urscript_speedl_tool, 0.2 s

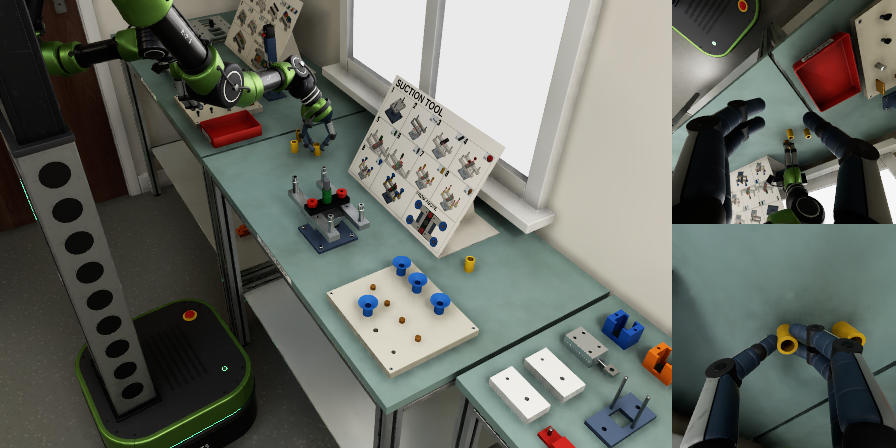R -58 939 1519, 0 100 0, -98 0 19, 10, tips 0 -13 145, 12 14 146, -12 14 147. L -383 782 1512, 24 96 10, 17 -14 98, 42, tips 0 30 145, 12 -29 146, -12 -29 146. Base. Camera 970, 0 63 78, 100 1 0

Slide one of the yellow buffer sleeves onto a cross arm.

speedl(in_tool([0.004, -0.002, -0.028, 0.00, 0.00, 0.00]), a=5) # right
rq_move(255) # right
set_thumb([0.000, 0.000, 0.000]) # right
set_index([0.000, 0.000, 0.000]) # right
set_middle([0.000, 0.000, 0.000]) # right
speedl(in_tool([0.000, 0.000, 0.000, 0.00, 0.00, 0.00]), a=5) # left
rq_move(170) # left
set_thumb([0.000, 0.000, 0.000]) # left
set_index([0.000, 0.000, 0.000]) # left
set_middle([0.000, 0.000, 0.000]) # left
set_base([0.000, 0.000, 0.00])
